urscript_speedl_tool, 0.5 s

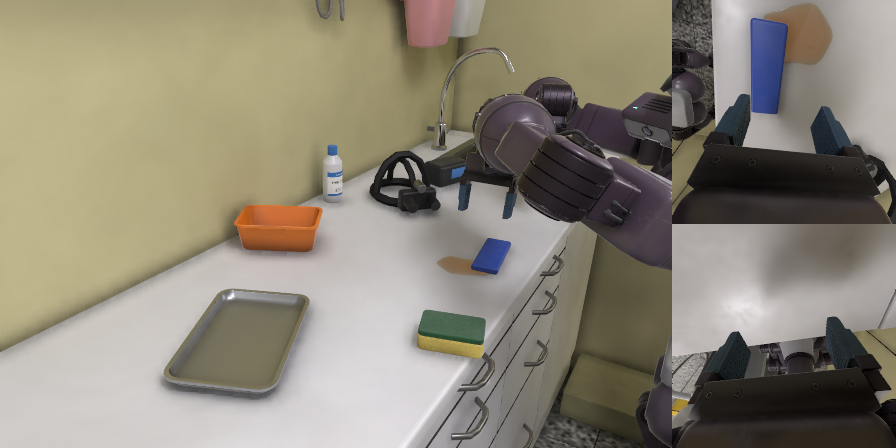R 484 410 1270, 0 100 0, 55 0 83, 94. L 294 405 1044, -11 98 -18, -88 -1 48, 76. Camera 1358, 0 39 92, 100 0 0

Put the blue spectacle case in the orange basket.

speedl(in_tool([0.000, 0.000, 0.000, 0.00, 0.00, 0.00]), a=5) # right
rq_move(0) # right
speedl(in_tool([-0.031, -0.048, 0.057, 0.02, 0.00, -0.09]), a=5) # left
rq_move(49) # left
